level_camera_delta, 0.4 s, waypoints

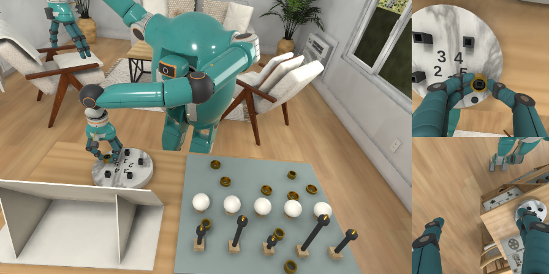R -451 321 850, 0 100 0, 91 0 -42, 126, tips 0 -75 146, 12 74 147, -12 74 147. L -286 593 601, 0 100 0, -100 0 -4, 19, tips 0 18 144, 12 -18 146, -12 -18 146. Base. Camera 646, 6 62 78, 100 -10 0

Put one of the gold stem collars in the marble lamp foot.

Rm500500500 L500505500500500500485t500485494i500511496m500512496
